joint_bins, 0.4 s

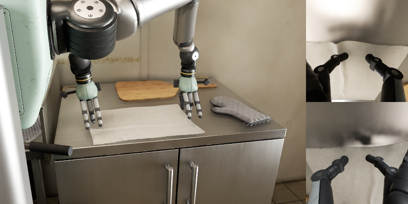R joints -55 125 4 77 -37 29 -71, 485 -623 41, 1 0 -100, -100 -5 -1, 36, tips 0 -28 145, 23 101 130, 0 26 146, -23 102 129. L joints 90 -22 -107 62 -66 7 -1, 467 -236 44, 3 -14 -99, 100 5 3, 36, tips 0 27 145, 23 -102 129, 0 -26 146, -23 -102 129. Torso joints 786. Camera -601 -224 521, 91 -21 -37, -22 -97 2

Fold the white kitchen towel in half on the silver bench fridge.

109 128 135 123 138 124 132 73 128 128 128 128 128 128 128 128 128 128 128 128 106 126 136 114 120 109 114 73 128 128 128 128 128 128 128 128 128 128 128 128 129
